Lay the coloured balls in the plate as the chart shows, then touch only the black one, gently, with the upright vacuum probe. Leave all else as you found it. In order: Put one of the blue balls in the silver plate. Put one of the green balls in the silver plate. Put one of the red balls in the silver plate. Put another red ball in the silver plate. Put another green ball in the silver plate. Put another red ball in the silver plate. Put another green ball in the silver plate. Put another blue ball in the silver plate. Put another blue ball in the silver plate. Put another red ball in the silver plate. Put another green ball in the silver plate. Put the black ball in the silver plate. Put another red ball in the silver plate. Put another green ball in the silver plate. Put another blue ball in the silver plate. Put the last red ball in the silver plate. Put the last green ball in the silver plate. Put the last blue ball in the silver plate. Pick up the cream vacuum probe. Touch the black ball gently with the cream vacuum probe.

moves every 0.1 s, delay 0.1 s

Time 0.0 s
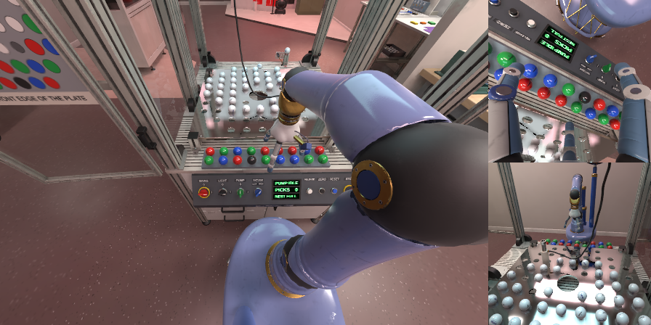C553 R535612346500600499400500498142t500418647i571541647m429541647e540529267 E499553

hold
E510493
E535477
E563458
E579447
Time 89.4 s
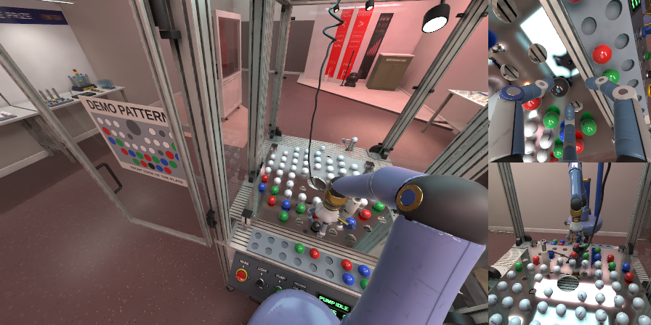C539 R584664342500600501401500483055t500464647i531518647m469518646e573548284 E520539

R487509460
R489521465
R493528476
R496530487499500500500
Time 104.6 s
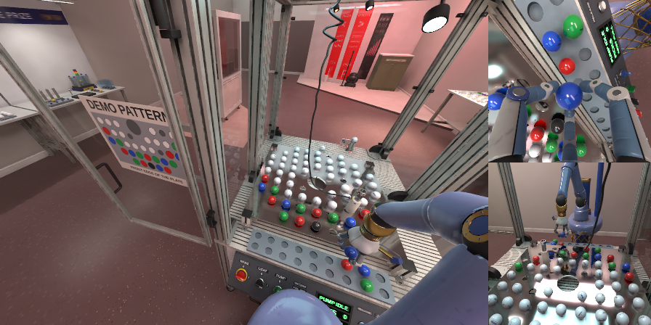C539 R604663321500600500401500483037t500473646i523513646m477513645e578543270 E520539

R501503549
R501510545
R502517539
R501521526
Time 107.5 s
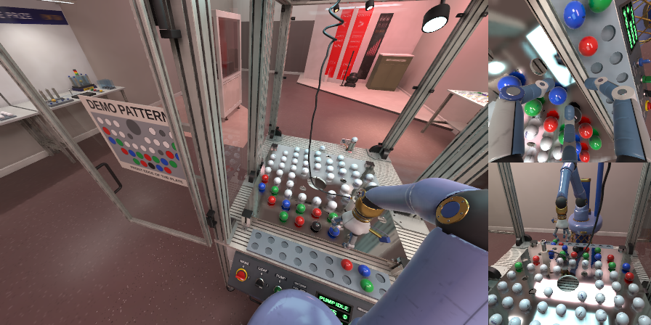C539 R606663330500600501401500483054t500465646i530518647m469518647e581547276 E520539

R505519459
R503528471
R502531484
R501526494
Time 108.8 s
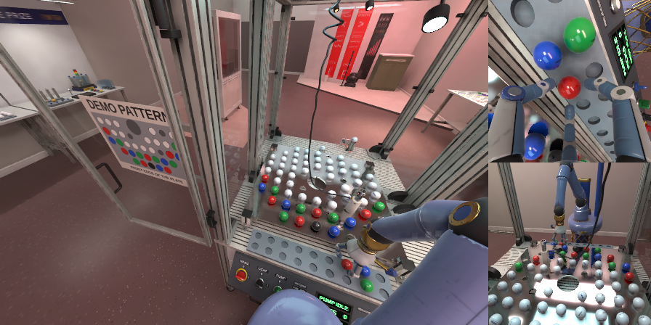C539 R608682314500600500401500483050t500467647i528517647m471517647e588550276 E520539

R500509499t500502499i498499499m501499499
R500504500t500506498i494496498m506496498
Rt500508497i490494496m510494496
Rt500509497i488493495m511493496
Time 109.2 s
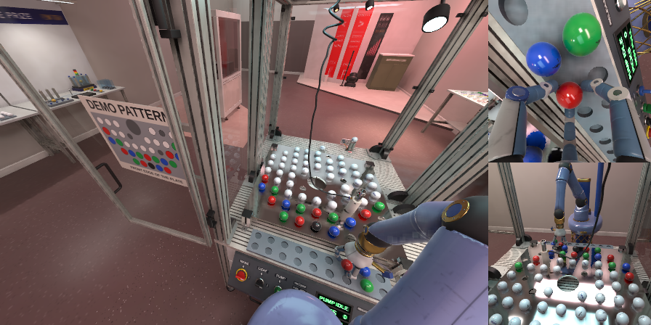C539 R608687313500600500401500483039t500472646i524514646m476514646e589552278 E520539

Ri489494496
hold
R500498500
R500495500m510495496
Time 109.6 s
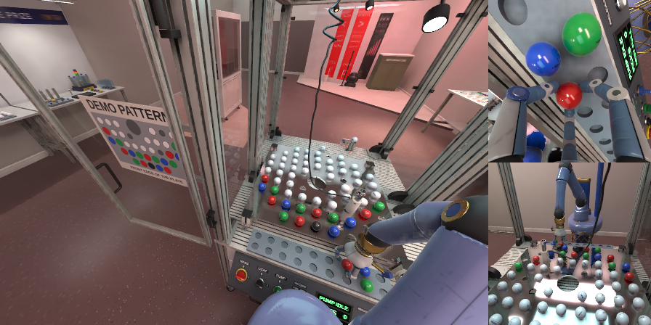C539 R608687313500600500401500483038t500473646i522513646m476513646e589552278 E520539

R500483500
R501470501
R503458506
R508454514
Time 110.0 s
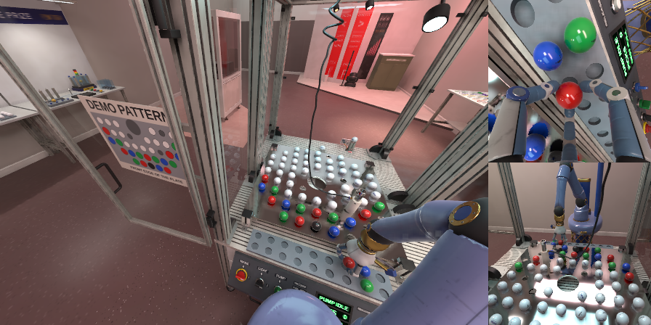C539 R608680314500600500401500483038t500473646i522513646m477513646e586549274 E520539

R516462527
R523476538
R525495543
R524510541
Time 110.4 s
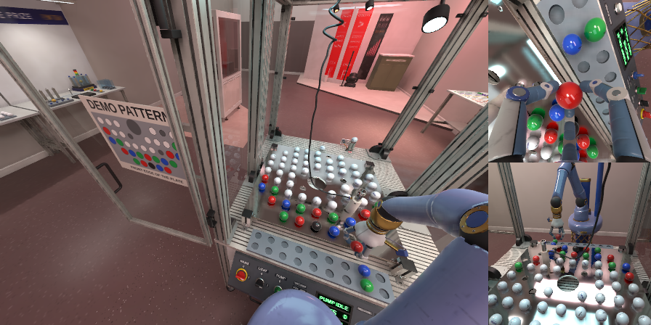C539 R615664324500600500401500483038t500473646i522513646m477513646e584546272 E520539

R518521530
R510526517
R504522507
R501516502e502507509
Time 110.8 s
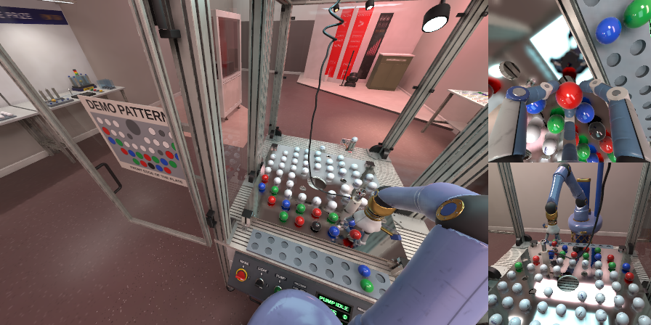C539 R622671337499600499401499483038t500473646i522513646m477513646e592556282 E520539

R500508500
hold
hold
R500500500
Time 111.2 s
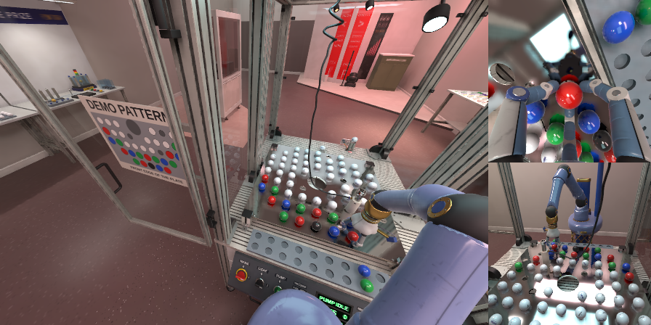C539 R622675337500600500401500483038t500473646i522513646m477513646e593558284 E520539

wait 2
Rt500504499i495497498m505498498
Rt500499500i499500500m501500500
Ri501500500m499500500
Rt500498500i501501500m499501500
Rt500498500i502501500m498501500
Rt500497500i502502500m498501500
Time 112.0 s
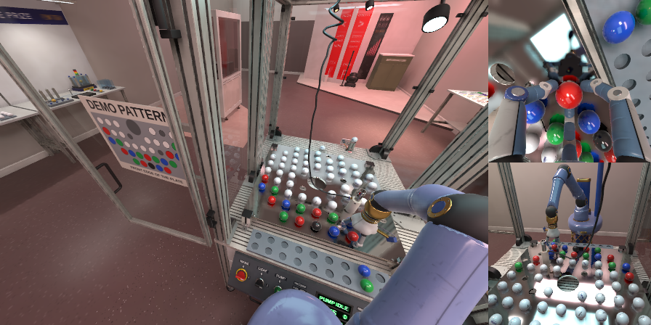C539 R622676338500600500401500483042t500470646i524514646m475514646e593558284 E520539

Rt500495500i507504500m496503500
Rm496503500
hold
Ri502501500
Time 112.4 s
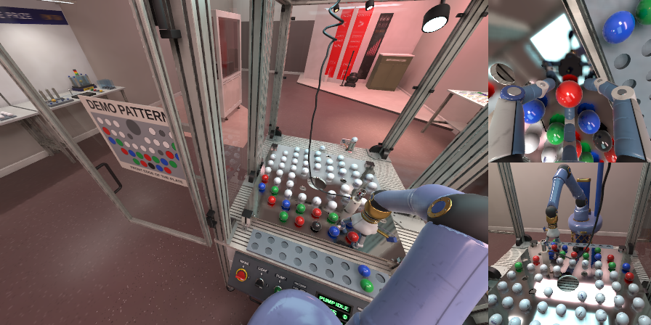C539 R622676338500600500401500483052t500466646i530518646m471517646e593558284 E520539

R500494499
R500482498t500499500m499500500
R499475489
R497474474
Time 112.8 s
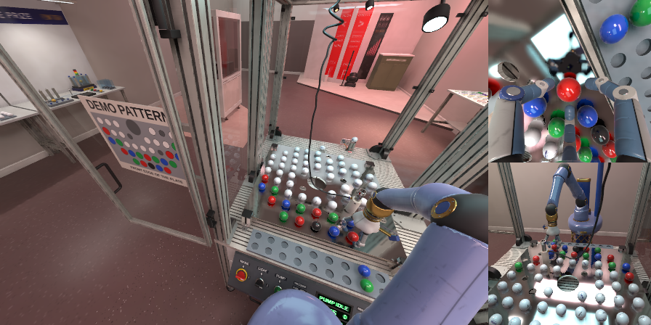C539 R622671337500600500401500483054t500465646i531518646m470517646e592557283 E520539

R496479462
R495487455
R495495453
R495500452
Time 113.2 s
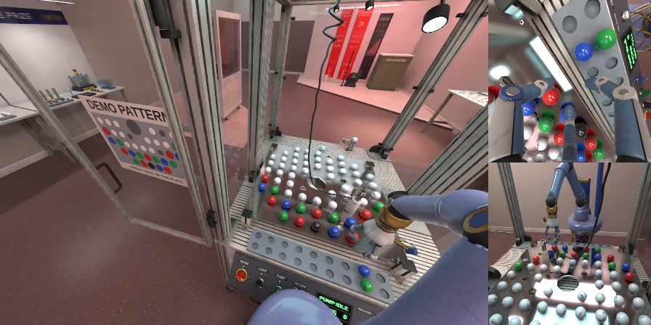C539 R621663320500600501401500483055t500464646i531518646m469517646e586547271 E520539

R495507452
R496515455
R497523464
R498529477499500500500
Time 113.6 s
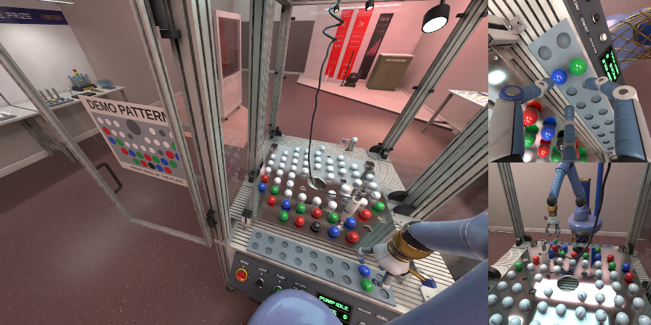C539 R619668301500600501401500483055t500464646i531518646m469517646e583543262 E520539

R499528489
R499521496
R499512499
R500505500
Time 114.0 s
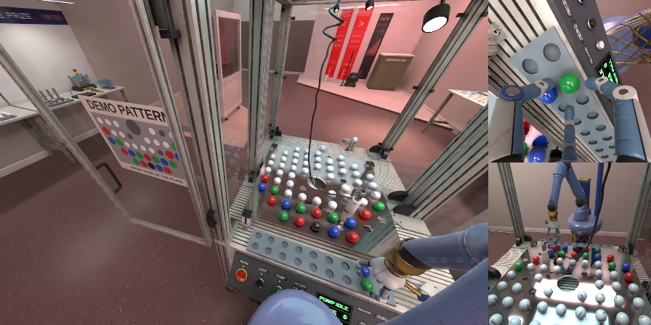C539 R618678296500600500401500483055t500464646i531518646m469517646e588546264 E520539

R500501500
hold
hold
R501508500t500504500i496498500m504498500
R502516499
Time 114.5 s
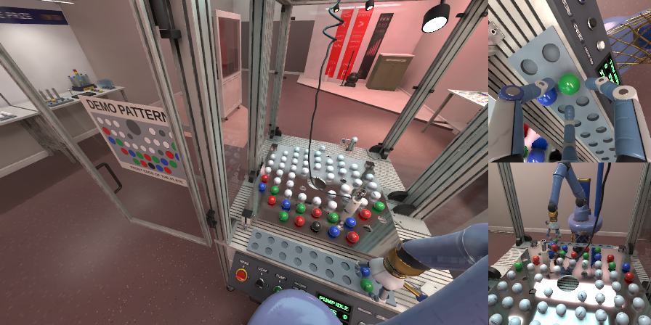C539 R618680296500600500401500483054t500465646i530518646m470517646e590547265 E520539

R502517499t500504500i496498500
R501514500t500504500i497498500m503498500
R500509500t500504500i497498500m503498500
R500504500t500504500i497498500m503498500
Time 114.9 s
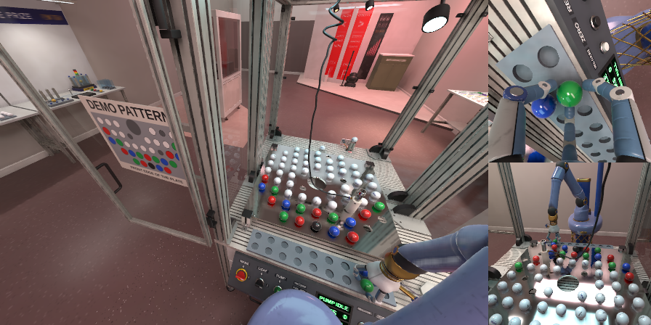C539 R619686296500600500401500483044t500470646i526516646m474515646e594550268 E520539

Rt500501500
Rt500504499i494496498m506497498
Rt500507497i490494496m510494496
hold
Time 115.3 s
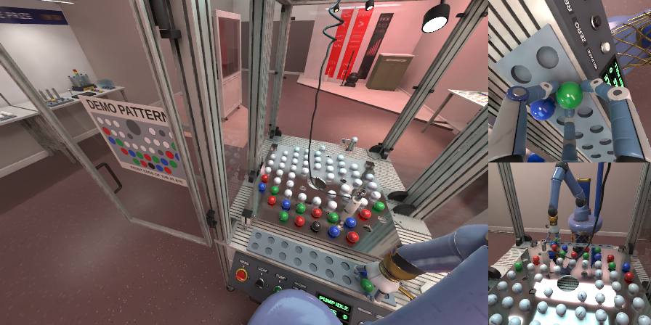C539 R619687296500600500401500483039t500472646i524514646m476514646e594551268 E520539

R500498500
R500495500
R500484500
R501472501
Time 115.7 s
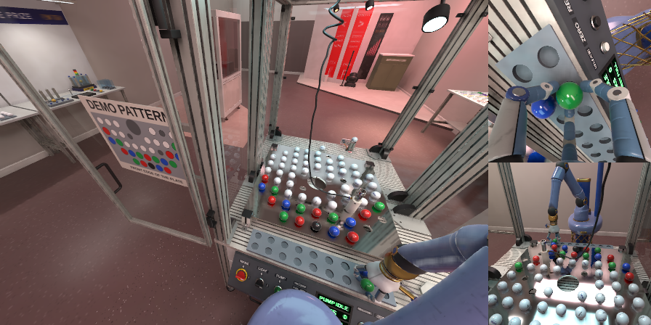C539 R618685296500600500401500483038t500473645i523513646m476513646e594550268 E520539

R503462506
R508457514501499501500
R515463525502498502500
R520473535502498502500
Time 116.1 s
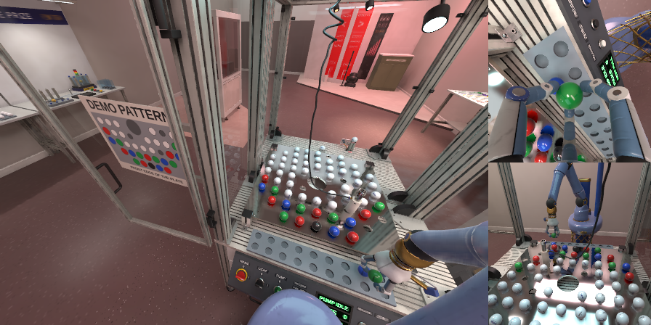C539 R622667302500600502402500482038t500473645i523513646m476513646e586544261 E520539

R524485542502498502500
R526493545503499502500
R526498546504499502500
R526500546503498502500
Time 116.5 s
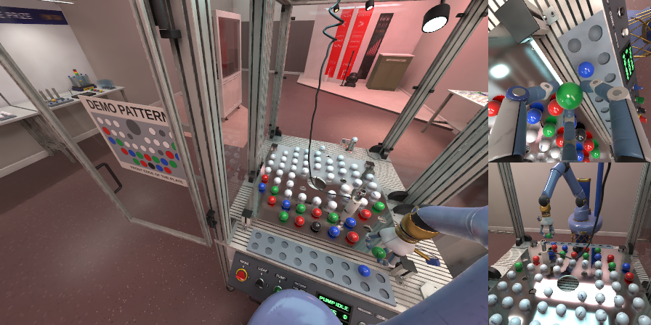C539 R631663318496600504402497480038t500473645i523513646m476513646e591548265 E520539

R526501545503498502500e522526524
R526503545503498501500
R524509544503498501500
R520516540503499500500
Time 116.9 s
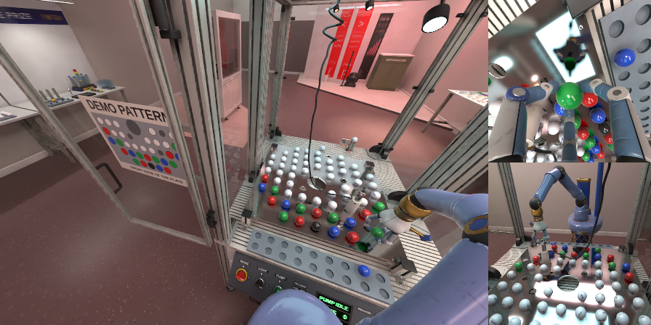C539 R642664338493599507403495477038t500473645i523513646m476513646e601560276 E520539

R514521528
R507522516502500499500
R502519507
R500514503
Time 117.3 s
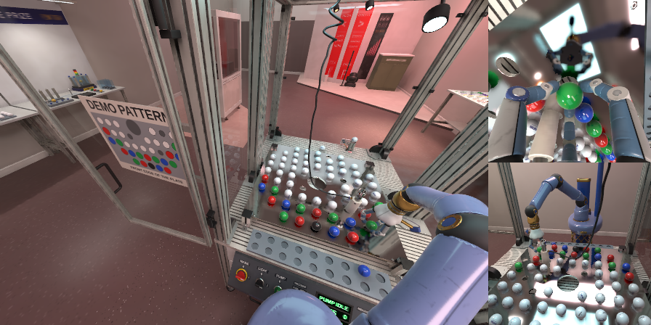C539 R647673348492599510403495476038t500473645i523513646m476513646e607572284 E520539

R500507501
hold
hold
hold
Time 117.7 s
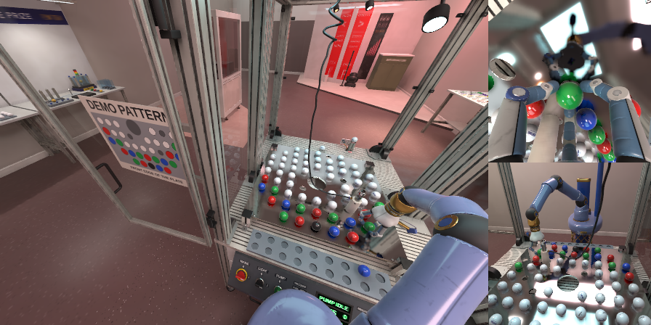C539 R647675349493599510403496476038t500473645i523513646m476513646e608574285 E520539

Rt500505499i494497498m507496498
Rt500502499i498499499m502499499
Rt500499500i501500500m499500500
Rt500499500i501501500m499501500
Rt500498500i502501500m499501500
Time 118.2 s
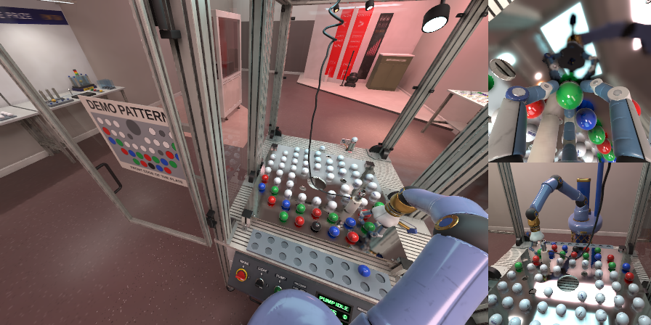C539 R647675349493599510403496476040t500472646i524514646m475514646e608574285 E520539

Rt500498500i502501500m498501500
Rt500495500i505503500m496502500
Ri506504500m496503500
Rt500496501i507504501
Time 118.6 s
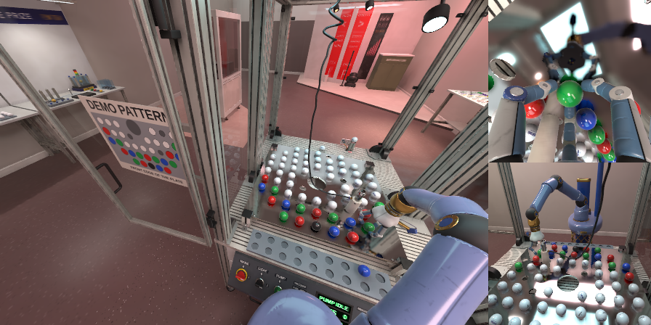C539 R647675349493599510403496476045t500469646i526515646m473515646e608574285 E520539

Ri506503501
R499498499m499501501
R499488497t500499500i504502501
R498477492i501501501
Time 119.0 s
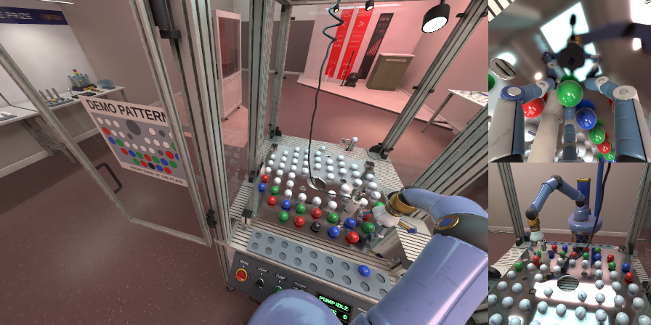C539 R647675349493599510403496476055t500465647i532518646m470517646e608574285 E520539

R491473480499500500500i499499500
R482476468498501499500i498499500
R476484460497502499500i498499500
R473492457497502499500
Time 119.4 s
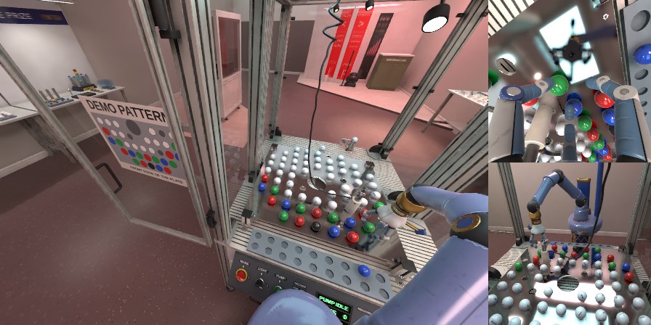C539 R643665341494599509403496477056t500465646i532518647m470518647e603563278 E520539

R472498456496502498500
R471502456495502498500
R472509458495502498500
R475517461496502499500
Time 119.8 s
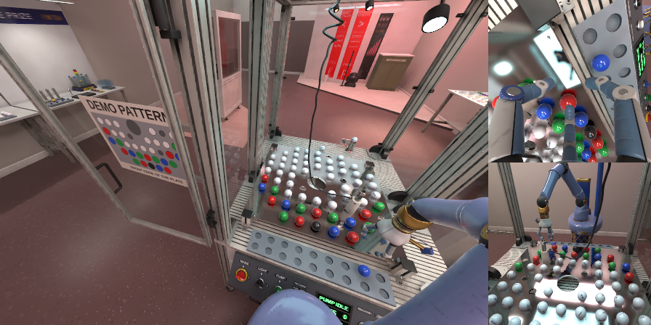C539 R632664322498600505402499480055t500465646i531518647m470518647e593550269 E520539

R481526471497502499500
R488531482
R494528492498501500500
R498519497
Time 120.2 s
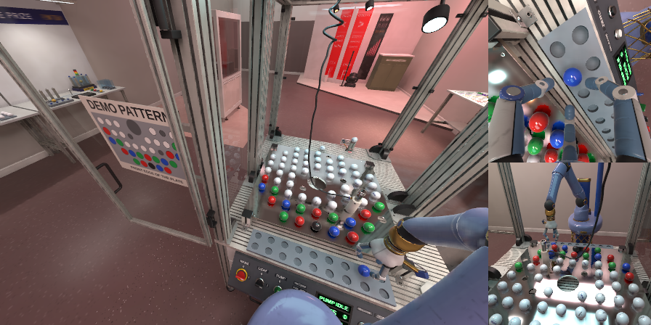C539 R623674309500600501402500483055t500465646i531518647m470518647e591548268 E520539

R499509499
R500502500
R500500500
hold
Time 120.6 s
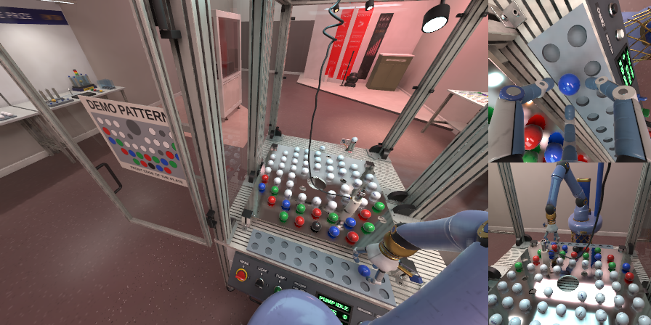C539 R623679308500600500401500483055t500465646i531518647m470518647e593551270 E520539

R500501500t500503500i497498500m503498500
R500508500t500505500i495497500m505497500
R501515499
R501517499t500505500i495497500m505497500
R501514499t500502500i498499500m501499500
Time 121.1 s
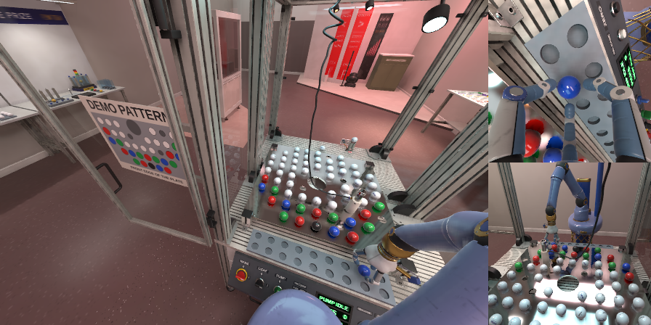C539 R623682308500600500401500483046t500469646i527516647m473516647e595552272 E520539

R500509500t500504499i495497498m505497498
R500504500t500506498i491495497m509494496
Rt500508497i489494495m512493495
Ri490495497
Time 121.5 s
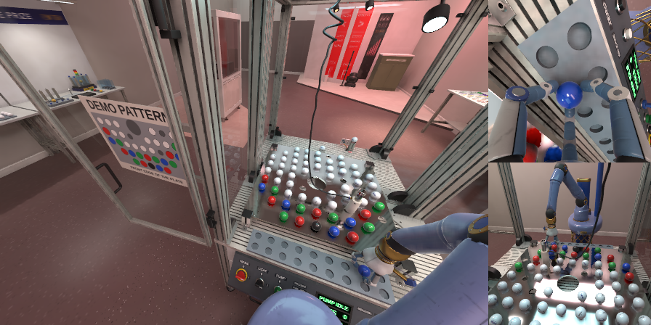C539 R623687308500600500401500483039t500472646i524513646m476514646e597555273 E520539

R500500500t500507498i491495497
hold
R500499500
R500495500
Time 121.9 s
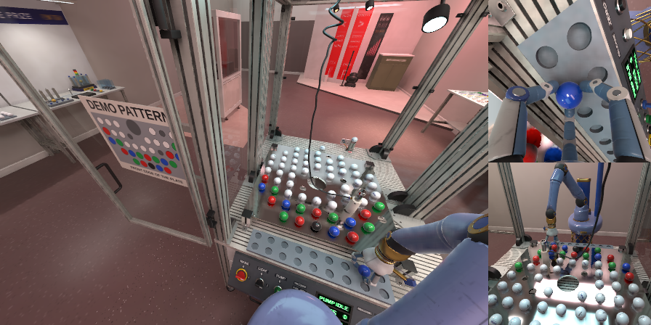C539 R623687308500600500401500483038t500473646i523513646m477513646e597555273 E520539

R500484500
R501473501
R505462505500500499500
R510457512500500498500
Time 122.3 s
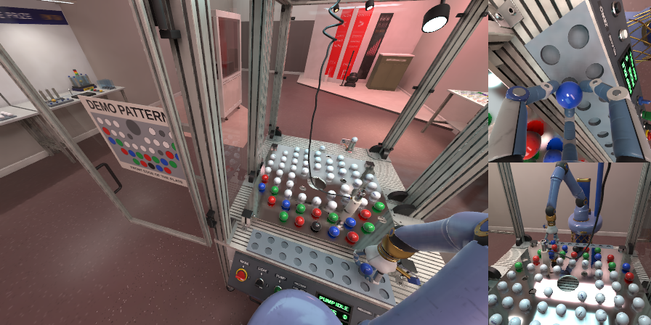C539 R623680308500600500401500483038t500473646i523513646m477513646e594551270 E520539

R518462521500501497500
R526472530501501497500
R531485536501501497500e508512518
R533494539501502496500
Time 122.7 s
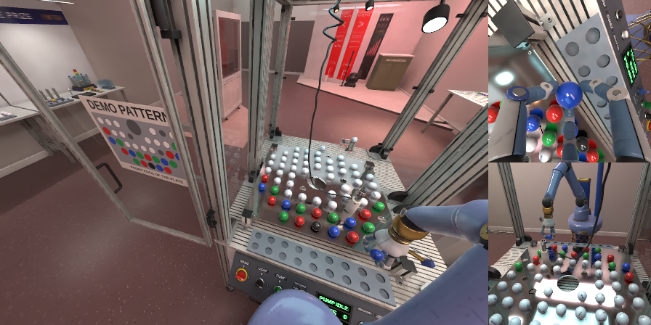C539 R631665317504600501401504484038t500473646i523513646m477513646e589548269 E520539

R534498540501502495500
R534500539501501495500
R534500539501501495500
R534500539501502495500
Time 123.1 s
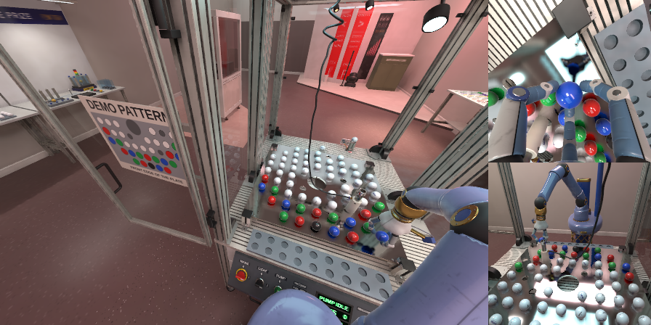C539 R645663333509600501401509486038t500473646i523513646m477513646e595557279 E520539

R534502539501502495500
R535505539501501495500
R534510536501501495500
R531516532501501496500
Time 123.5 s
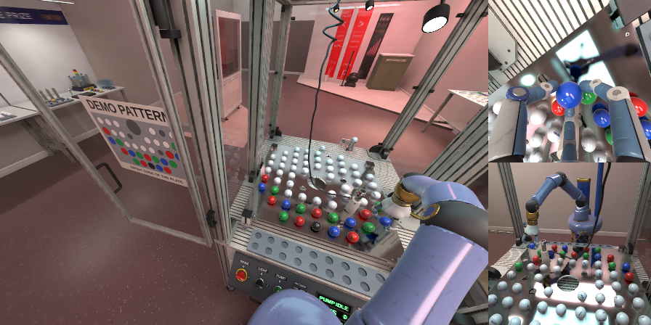C539 R660663350515599501402515489038t500473646i523513646m477513646e602572290 E520539

R523521522501501497500
R515522513
R508518505501500498500
R504514502
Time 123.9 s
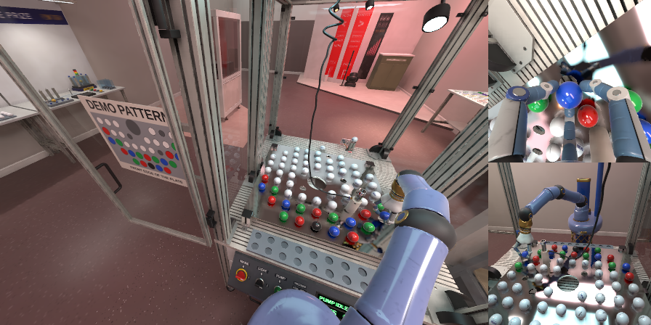C539 R670671360518598501402518490038t500473646i523513646m477513646e607591299 E520539

R502508500
hold
hold
hold
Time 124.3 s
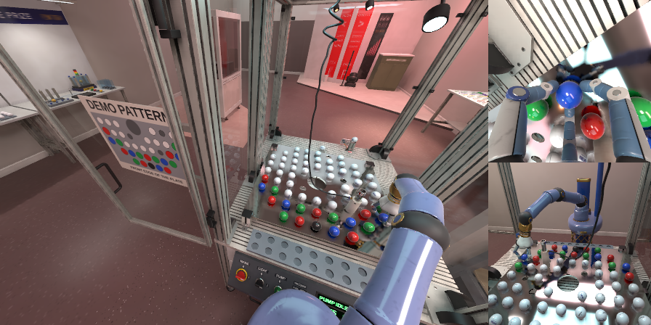C539 R671675360519598502402519490038t500473646i523513646m477513646e607593299 E520539

R500500500t500504499i495498499m505497499
Rt500499500i499500500m501500500
Ri501500500m499500500
Rt500498500i502501500m499501500
Rt500498500m498501500
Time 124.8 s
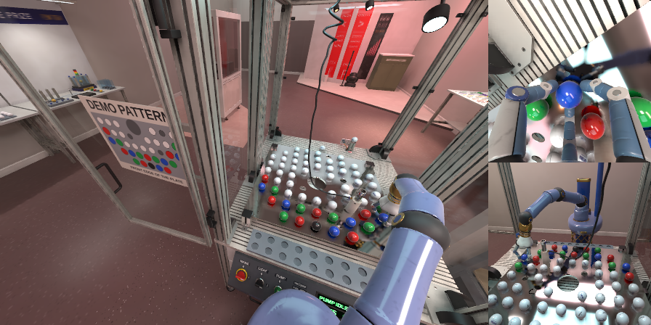C539 R671675360519598502402519490040t500471646i524513646m476514646e607593299 E520539

Rt500497500i502502500m498502500
Rt500493500i508505500m492505500
Ri510506500m490506500
Rt500495500i510506500m490506500
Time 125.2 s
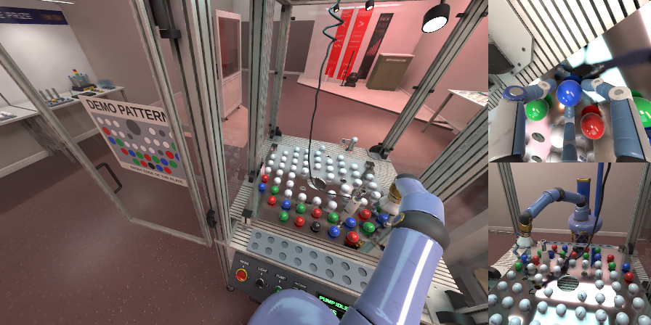C539 R671675360519598502402519490047t500467646i526515646m473515646e607593299 E520539

Ri508505500m493504500
R499494500m495503500
R496483500i504503501
R494469498501501501500i499500501m501499501
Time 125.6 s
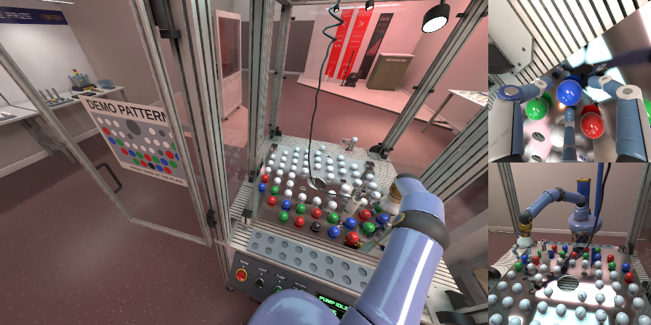C539 R671674360519598502402519490065t500462646i536521646m464521646e607592299 E520539

R494458495501504502500i496498500m503498500
R494452492501507503500m504498500
R494451492501509504500i497498500
R491451493501511505500
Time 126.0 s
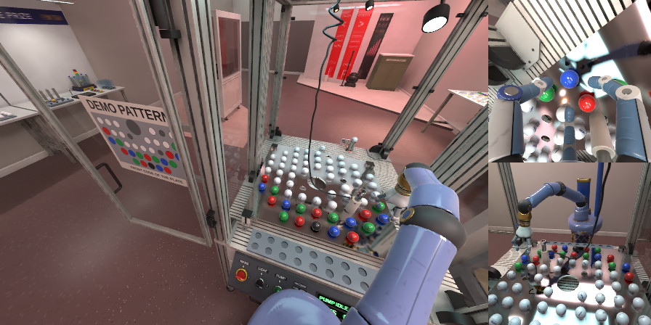C539 R668658359518598503402518496062t500462646i534520646m465520646e605582296 E520539

R487453497502512505500
R479459504502512505500
R470468513501512506500
R464479521501512506500
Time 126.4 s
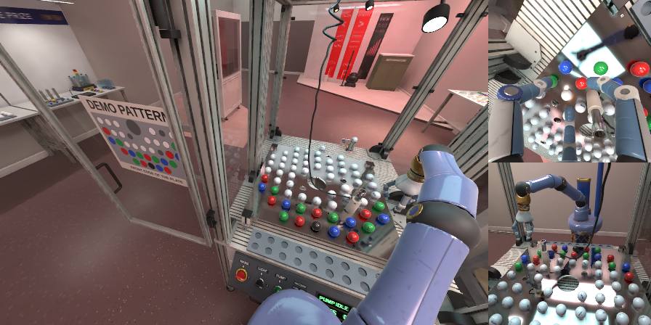C539 R663638358512599503401511513060t500462646i533519647m467519646e602576294 E520539

R461491527502512505500
R462499528502510504500
R465504526501508504500
R474507520501505503500
